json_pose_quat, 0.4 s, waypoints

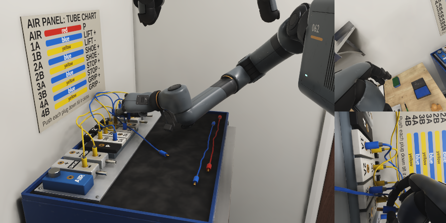R 608 -334 70, 37 -70 -61, 92 20 33, 0, tips 16 35 108, 25 56 109, 6 45 63, -14 43 57. L 421 331 441, 0 0 -100, -100 0 0, 96, tips 17 13 122, 29 -106 123, 6 -107 125, -18 -107 121. Base. Camera 460 652 453, 1 -94 -35, -100 -1 0
{"right": {"position": [0.608, -0.334, 0.070], "rotation": [0.418, 0.615, 0.654, -0.142], "gripper": 0.000, "thumb": [0.016, 0.035, 0.108], "index": [0.025, 0.056, 0.109], "middle": [0.006, 0.045, 0.063], "ring": [-0.014, 0.043, 0.057]}, "left": {"position": [0.421, 0.331, 0.441], "rotation": [0.000, -0.707, 0.707, -0.001], "gripper": 0.096, "thumb": [0.017, 0.013, 0.122], "index": [0.029, -0.106, 0.123], "middle": [0.006, -0.107, 0.125], "ring": [-0.018, -0.107, 0.121]}, "base": [0.000, 0.000, 0.000]}

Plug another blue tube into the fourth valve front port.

{"right": {"position": [0.605, -0.335, 0.065], "rotation": [0.429, 0.602, 0.653, -0.165], "thumb": [0.018, 0.040, 0.105], "index": [0.025, 0.051, 0.106], "middle": [0.006, 0.045, 0.064], "ring": [-0.013, 0.043, 0.057]}}
